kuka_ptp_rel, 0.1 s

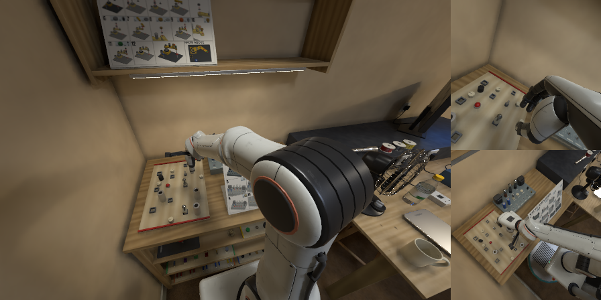R joints -14 2 118 -24 21 29, 634 150 992, 10 12 -99, 99 -4 10, 36, tips 21 37 177, 34 95 178, 9 95 178, -14 57 94, -30 55 85. Torso joints 465. Base. Camera 25 134 1545, 77 -21 -61, -27 -96 0

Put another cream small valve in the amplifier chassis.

PTP_REL {A1 -1.25, A2 -1.02, A3 1.39, A4 2.80, A5 -0.68, A6 -3.99}
